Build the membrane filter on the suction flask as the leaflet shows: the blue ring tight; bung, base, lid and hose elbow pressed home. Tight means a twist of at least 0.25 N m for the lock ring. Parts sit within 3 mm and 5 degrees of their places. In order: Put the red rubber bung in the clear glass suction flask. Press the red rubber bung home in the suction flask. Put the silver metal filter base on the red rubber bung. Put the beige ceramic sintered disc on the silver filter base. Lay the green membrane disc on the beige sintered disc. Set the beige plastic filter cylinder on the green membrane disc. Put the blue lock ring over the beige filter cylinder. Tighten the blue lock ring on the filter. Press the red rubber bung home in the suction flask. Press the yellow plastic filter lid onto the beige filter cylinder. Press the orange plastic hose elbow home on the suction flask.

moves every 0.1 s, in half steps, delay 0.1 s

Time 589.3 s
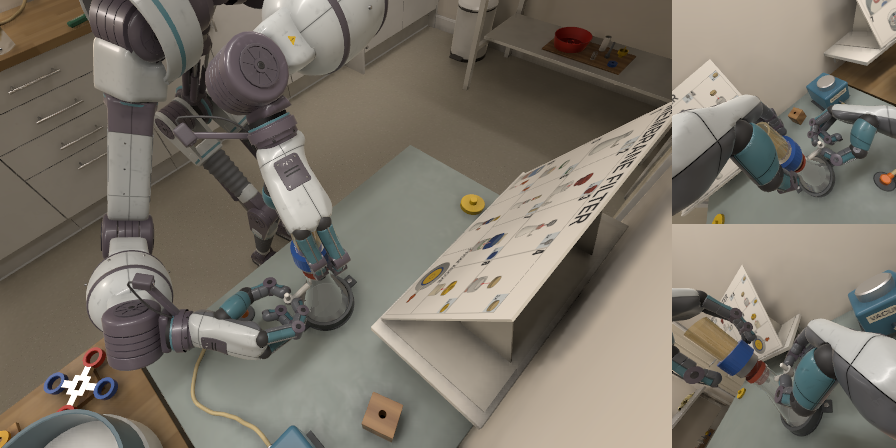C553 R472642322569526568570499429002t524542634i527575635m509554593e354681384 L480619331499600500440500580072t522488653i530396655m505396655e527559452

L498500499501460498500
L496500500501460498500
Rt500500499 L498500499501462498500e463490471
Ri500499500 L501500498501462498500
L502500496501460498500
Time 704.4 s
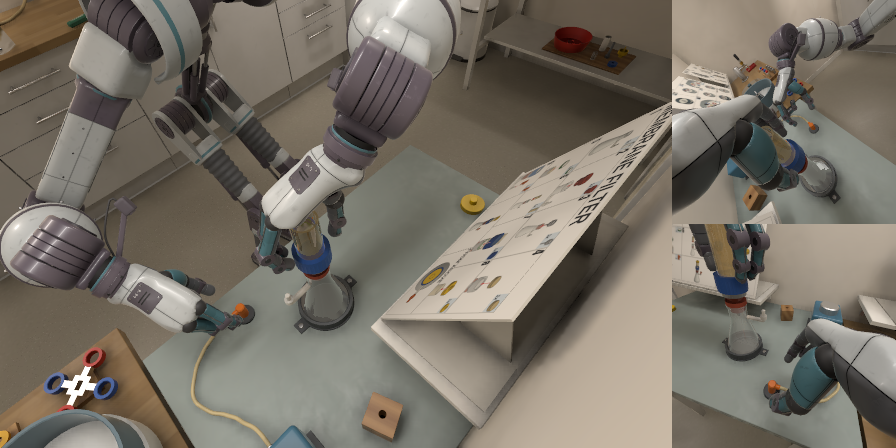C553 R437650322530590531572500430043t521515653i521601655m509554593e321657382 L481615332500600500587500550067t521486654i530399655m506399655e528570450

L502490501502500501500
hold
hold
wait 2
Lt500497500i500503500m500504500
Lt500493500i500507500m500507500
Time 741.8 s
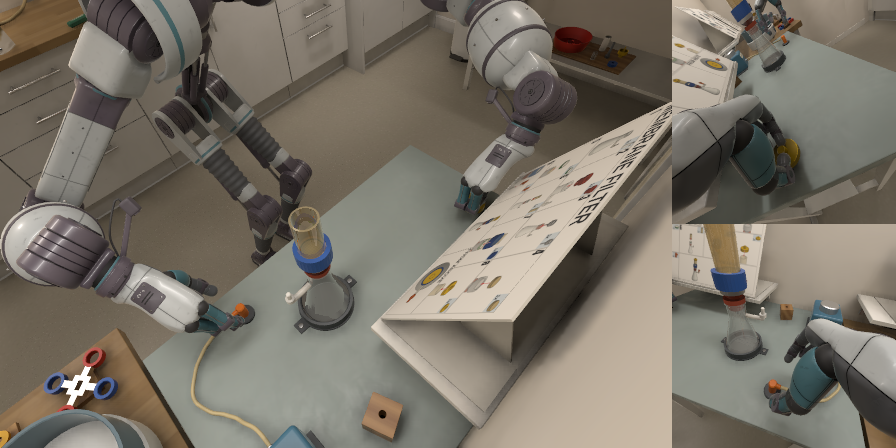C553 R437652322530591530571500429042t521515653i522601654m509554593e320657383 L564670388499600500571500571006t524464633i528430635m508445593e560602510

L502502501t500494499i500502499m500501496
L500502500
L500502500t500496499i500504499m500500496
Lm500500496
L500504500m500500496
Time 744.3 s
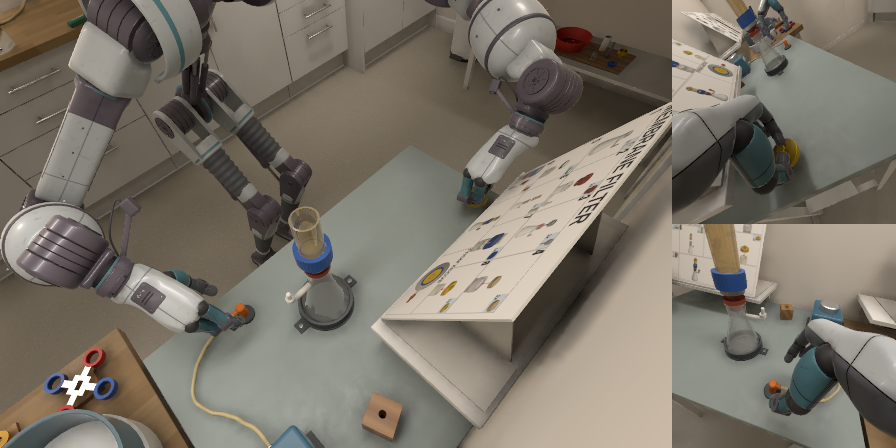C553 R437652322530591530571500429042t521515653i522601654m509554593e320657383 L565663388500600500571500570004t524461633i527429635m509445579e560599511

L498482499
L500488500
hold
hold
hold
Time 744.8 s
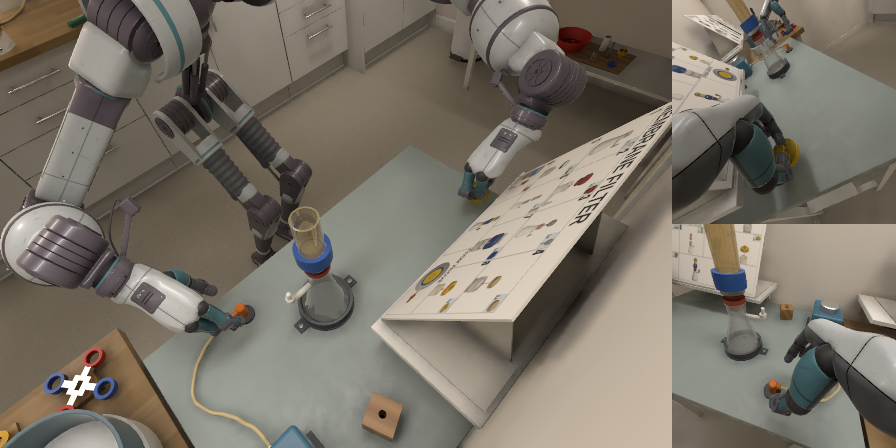C553 R437652322530591530571500429042t521515653i522601654m509554593e320657383 L564660388500600500571500571004t524461633i527429635m509445579e561598511

L498488499e502486501
L496476500
L494456499
L488442501
L487426502e505460507
L485422503
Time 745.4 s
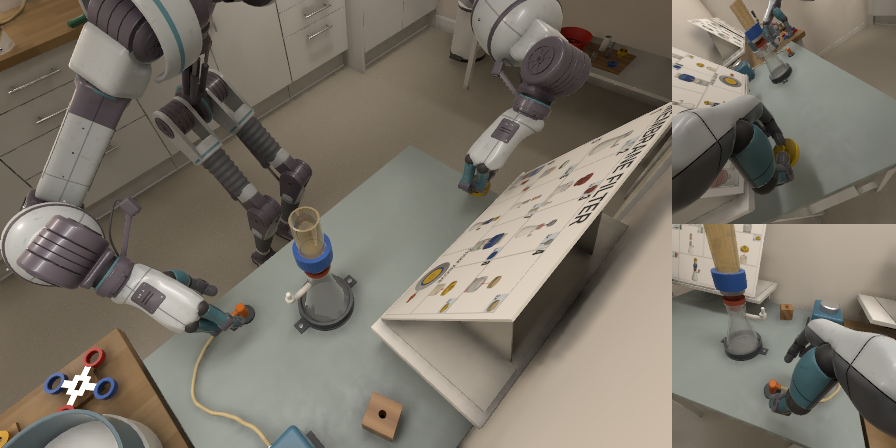C553 R437652322530591530571500429042t521515653i522601654m509554593e320657383 L563653388500600500571500571004t524461633i527429635m509445579e561593512

L482418499
L479422498e502458501
L474424493
L470430488
L460434478500504500500
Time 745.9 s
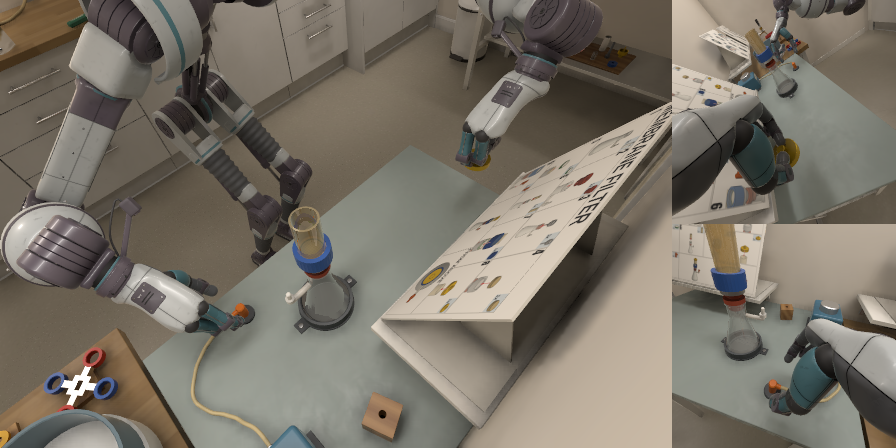C553 R437652322530591530571500429042t521515653i522601654m509554593e320657382 L558633388500600500571500571004t524461633i527429635m509445579e562583513

L450440471500508500500e492466468
L442446464500510500500
L442448460500510500500
L445452459500510500500
L447454460502512501500e481472451
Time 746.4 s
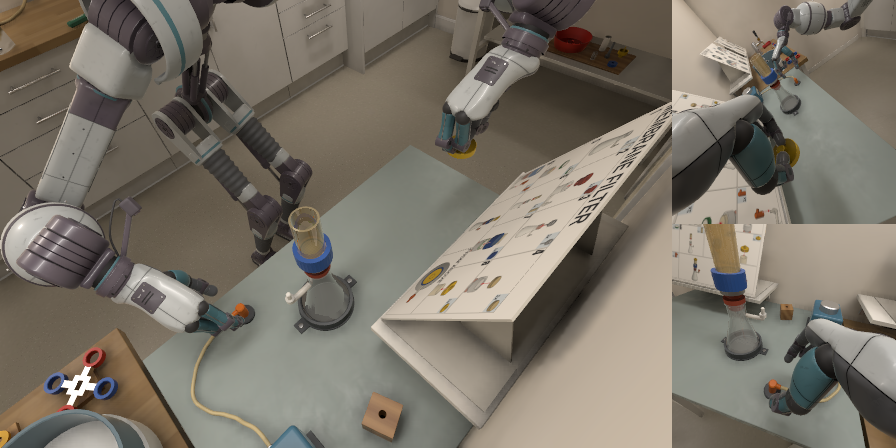C553 R437652322530591530571500429042t521515653i522601654m509554593e320657382 L545617379500600500576500566004t524461633i527429635m509445579e559574503

L448456461502512501500
L448452458500512500500
L446456457500510500500
L444450456498510499500e475468445
L445450459500510500500
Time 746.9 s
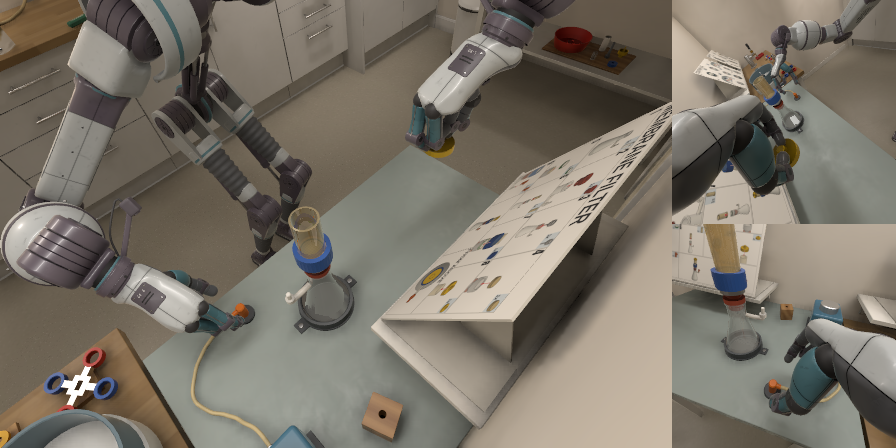C553 R437652322530591530571500429042t521515653i522601654m509554593e320657383 L532605369500600500581500558004t524461633i527429635m509445579e554568489

L448452461500512500500
L447456460500512500500
L446454457498512499500e467474443
L442454455498510499500
Re498502499 L442458455500510500500e457472440
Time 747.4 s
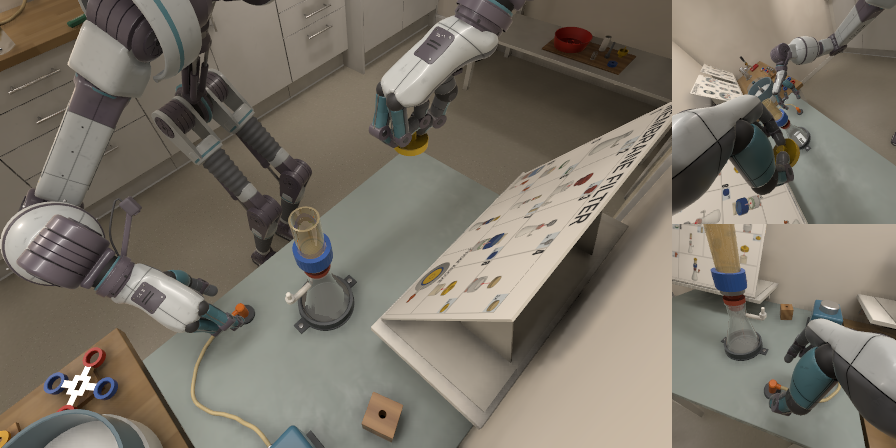C553 R437652322530591530571500429042t521515653i522601654m509554593e320657383 L518593359500600500587500549004t524461633i527429635m509445579e545561475

L439462453500512500500
L435468451500512500500e449464443
L434480450500512500500e447462446
L435488451498510499500
L435500449498510499500e446488441
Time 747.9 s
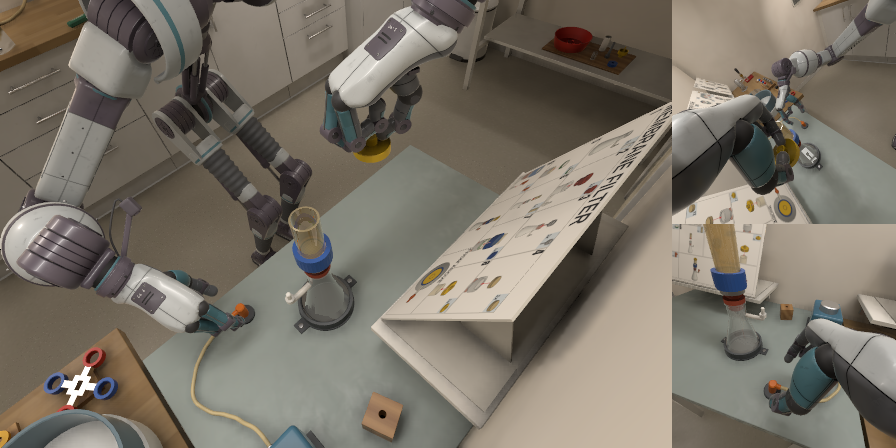C553 R437651322530591530571500430042t521515653i522601654m509554593e320657382 L504586348500600500591500541004t524461633i527429635m509445579e535555463

L435508449500510500500
L433508448500508500500
L429508450498506499500t501497499
L437512457t501498500i500502499m500500501e451500455
L450518466m500500503
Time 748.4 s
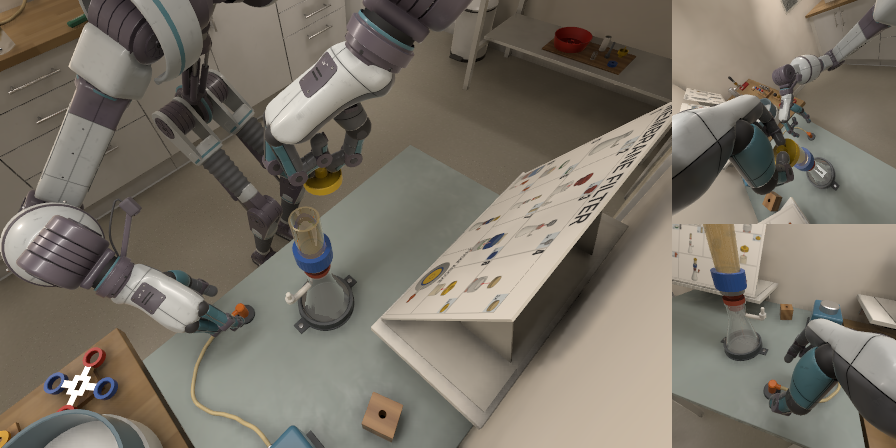C553 R437652322530591530571500430042t521515653i522601654m509554593e320657382 L487587335500600500594500534004t524461633i527429635m509445579e521554448

L473522479m500500504
L491526491m500500504
L503518499
hold
hold
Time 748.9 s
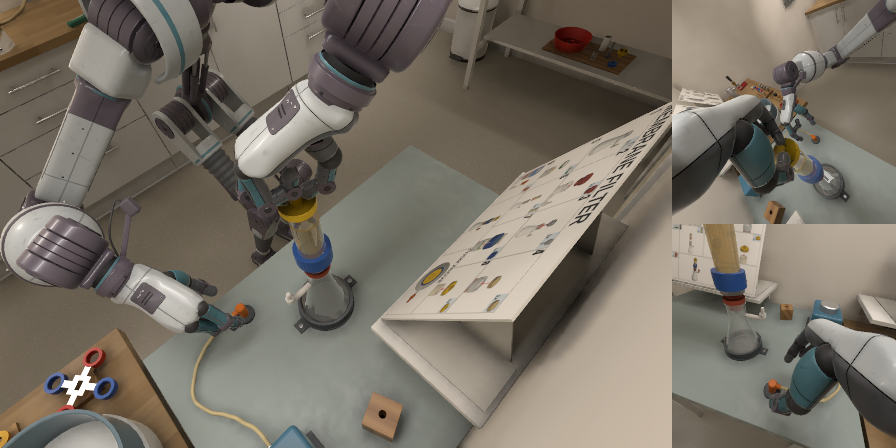C553 R437652322530591530571500429042t521515653i522601654m509554593e320657382 L481592330501600500594499534004t524461634i527429635m509445584e517557444

hold
hold
L503502499
L503504499
L502508501
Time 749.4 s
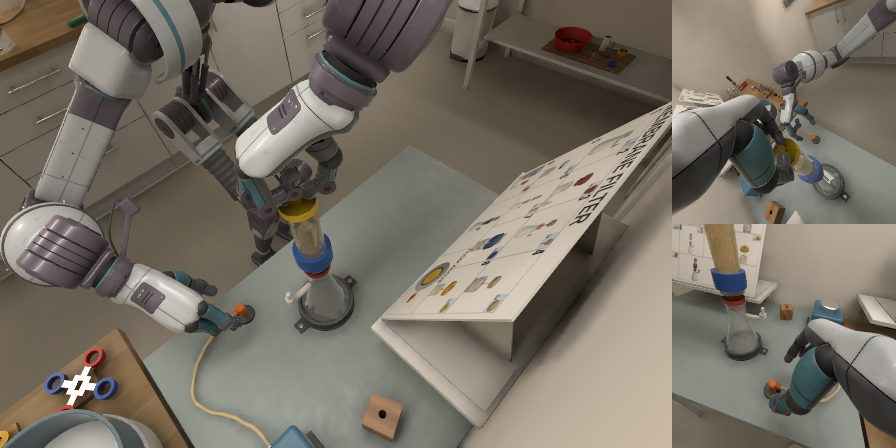C553 R437652322530591530571500429042t521515653i522601654m509554593e320657382 L481592330501600499594500534004t524461634i527429635m509445584e517557444

L499510502
L499512502
L499514502
L500516500
L502516501
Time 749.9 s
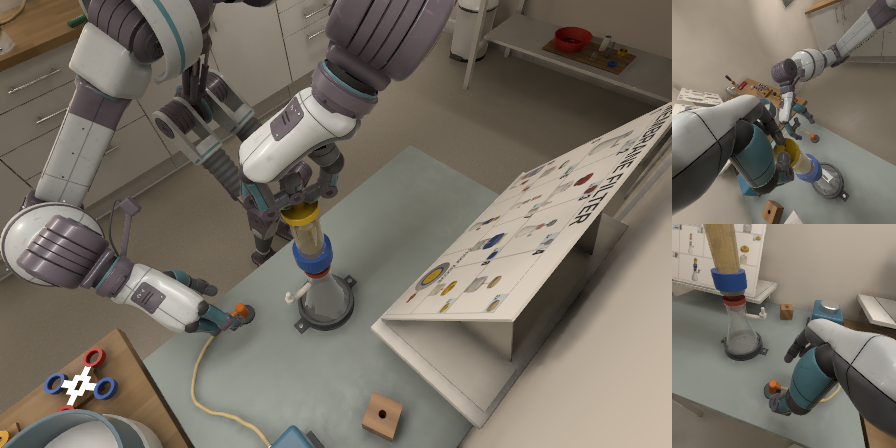C553 R437652322530591530571500429042t521515653i522601654m509554593e320657382 L481595331501600499594500534004t524461634i527429635m509445584e518559444

L502516501e504500502
L501514503
L501510503
L501506503
hold
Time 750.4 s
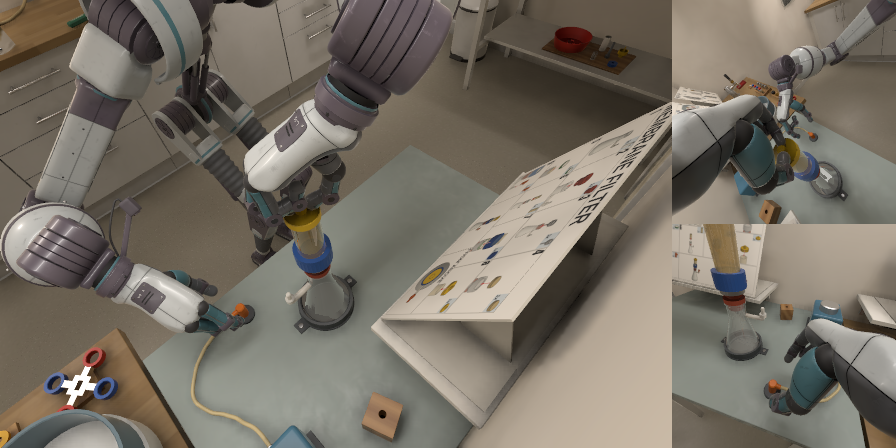C553 R437652322530591530571500429042t521515653i522601654m509554593e320657382 L481598331501600499594499534004t524461634i527429635m509445584e519559445

L500502500
hold
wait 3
L501500498
L500500496
hold
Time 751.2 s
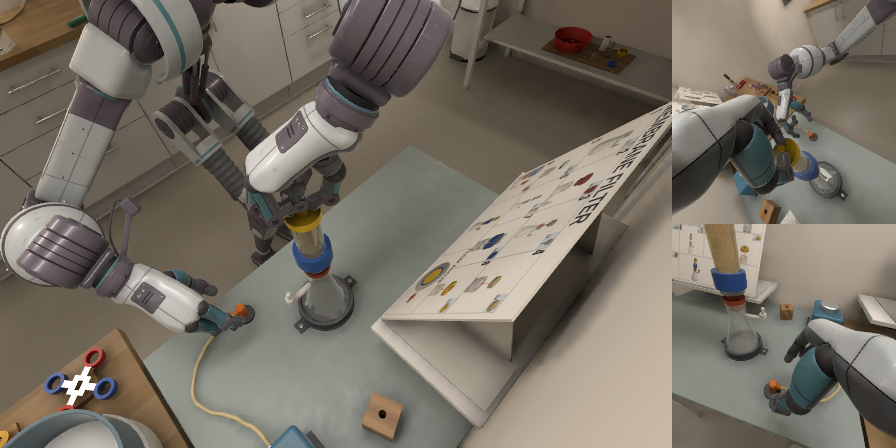C553 R437652322530591530571500429042t521515653i522601654m509554593e320657382 L481599331501600499594500534004t524461634i527429635m509445584e519560445

hold
L500502500
L502504501
hold
L501504498
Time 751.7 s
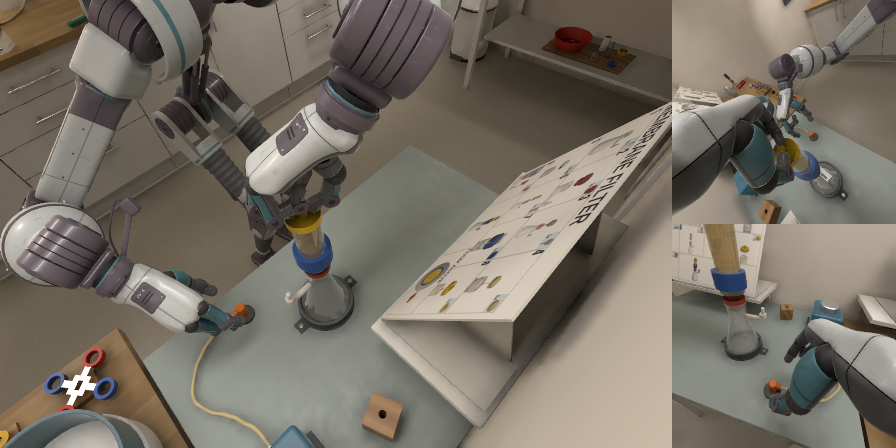C553 R437652322530591530571500429042t521515653i522601654m509554593e320657382 L481599331501600499594500534004t524461634i527429635m509445584e519560445

L501504498
L500506500
L500504500
hold
L498502499
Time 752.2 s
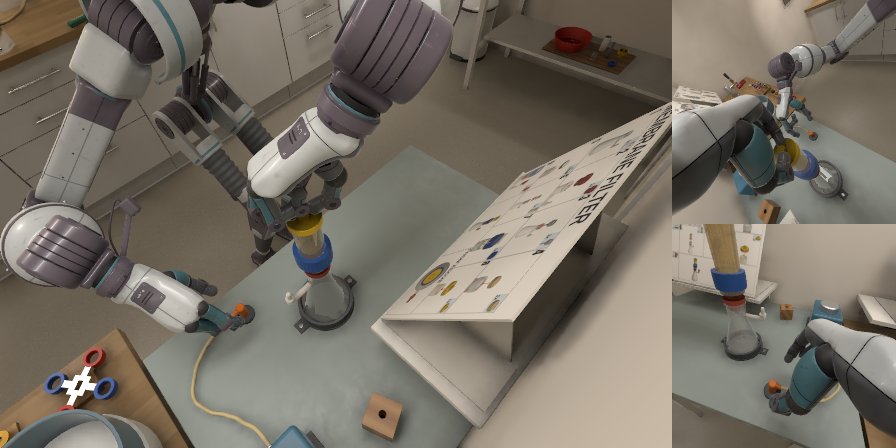C553 R437652322530591530571500429042t521515653i522601654m509554593e320657382 L481600330501600499594500534004t524461634i527429635m509445584e519561445

hold
L500504500
L500504500
hold
L500504500
